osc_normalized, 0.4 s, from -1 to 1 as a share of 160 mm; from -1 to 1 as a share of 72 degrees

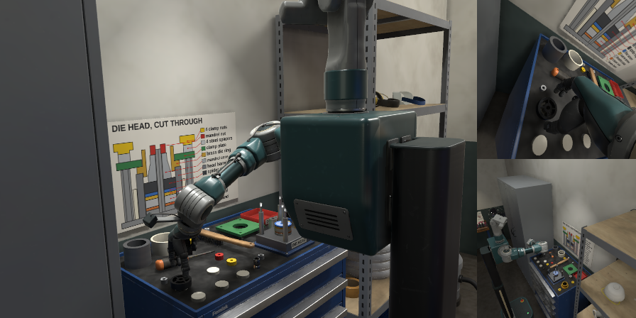R 485 72 59, 0 0 -100, 94 -35 0, 67, tips 15 6 125, 24 88 126, 6 88 125, -10 40 66, -21 39 59. Base. Camera -296 634 496, 69 -70 -16, -72 -70 -4

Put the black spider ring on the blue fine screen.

[0.002, 0.002, -0.034, 0.000, 0.000, 0.000, -0.40, 0.000, 0.000, 0.000, 0.000, 0.000, 0.000, 0.000, 0.000, 0.000, 0.000, 0.000, 0.000, 0.000, 0.000, 0.000, 0.000, 0.000, 0.000]
